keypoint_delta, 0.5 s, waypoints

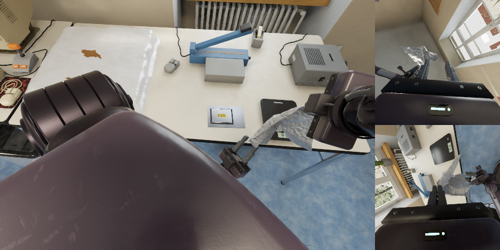R 260 312 217, 18 78 59, -27 62 -74, 2. L 217 579 254, 46 -77 45, -47 22 86, 40. Camera 1456, 0 87 49, 100 0 0

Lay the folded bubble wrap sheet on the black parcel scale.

R500500501499502496501496503 L518471513507496488493503514
